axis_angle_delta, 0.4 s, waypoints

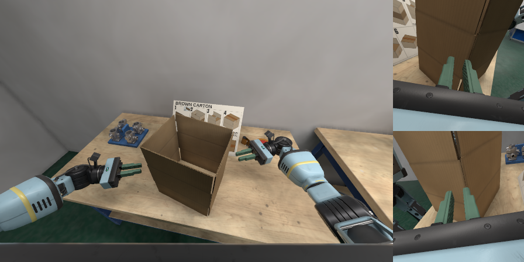R 484 -194 960, -21 97 -9, 98 21 -1, 18. L 420 242 961, 23 -97 -8, -97 -23 -1, 17. Base. Head 0 41. Camera 116 1 1437, 75 0 -66, 0 -100 0

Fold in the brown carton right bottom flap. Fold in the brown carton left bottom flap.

right position: -6.9 3.1 10.5; rotation: -0.95 -0.13 -0.28 28.1
left position: 8.4 -4.2 10.7; rotation: 0.97 0.24 0.08 27.9
base: 0.0 0.0 0.0
